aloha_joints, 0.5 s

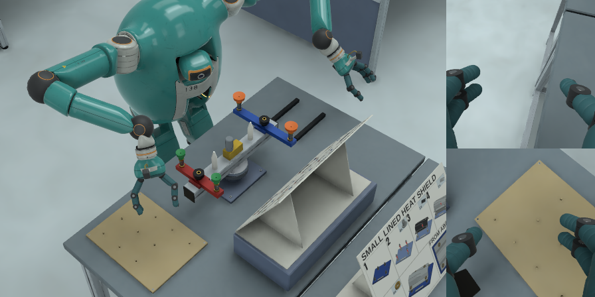R joints 106 104 -103 121 -115 61 -4, 478 -456 142, 50 -25 -83, -57 -82 -9, 88, tips 0 -53 146, 12 52 147, -12 51 147. L joints 67 92 -69 119 -143 59 -3, 541 429 98, 70 26 -67, 35 -94 -1, 90, tips 0 54 146, 12 -53 147, -12 -53 146. Torso joints 469. Base. Camera 1457 -1041 1560, -52 45 -73, 68 74 -3
[1.171, 1.609, -1.208, 2.071, -2.493, 1.025, -0.057, 0.71, 0.000, 0.054, 0.146, 0.012, -0.053, 0.147, -0.012, -0.053, 0.146, 1.852, 1.807, -1.791, 2.114, -2.008, 1.057, -0.068, 0.69, 0.000, -0.053, 0.146, 0.012, 0.052, 0.147, -0.012, 0.051, 0.147, 0.469, 0.000, 0.000, 0.000]

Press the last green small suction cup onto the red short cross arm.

[1.168, 1.605, -1.210, 2.067, -2.495, 1.024, -0.057, 0.71, 0.000, 0.054, 0.146, 0.012, -0.053, 0.147, -0.012, -0.053, 0.147, 1.760, 1.777, -1.953, 2.046, -2.485, 0.870, 0.100, 0.71, 0.000, -0.054, 0.146, 0.012, 0.053, 0.147, -0.012, 0.053, 0.147, 0.470, 0.000, 0.000, 0.000]
